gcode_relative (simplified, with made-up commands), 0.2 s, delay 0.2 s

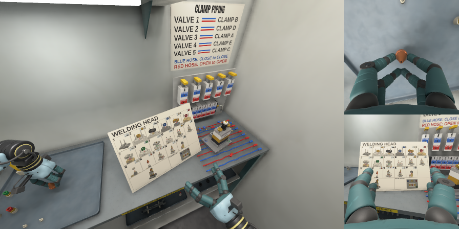R 357 -64 1011, 76 64 7, 64 -77 0, 112, tips 19 -66 131, 19 66 131, -19 66 131, -19 -66 131. L 286 559 919, 1 1 -100, -20 98 1, 20, tips 19 17 130, 19 -18 131, -19 -7 130, -19 5 131. Base. Camera 136 16 1474, 77 12 -62, 16 -99 0

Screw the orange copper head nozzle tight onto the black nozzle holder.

T2 G91 G1 X-2.4 Y-14.5 Z9.1 A0.0 B0.1 C-0.7 S4.6
